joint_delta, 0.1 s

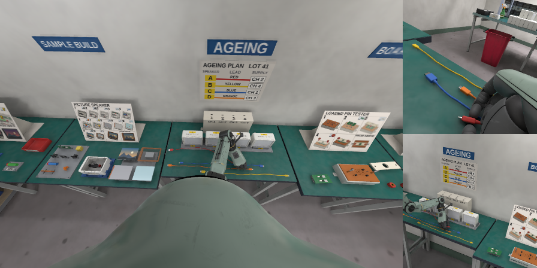R joints 18 23 59 -38 -104 152, 486 -298 776, 9 -37 -92, -96 -27 2, 4, tips 23 39 127, 24 73 129, 8 52 88, -13 48 79. Torso joints 706. Base. Camera 102 0 1676, 58 -1 -81, -2 -100 0

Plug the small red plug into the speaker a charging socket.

R501502490502506504508t499496503i499506503m500501502r500500500 B500500500
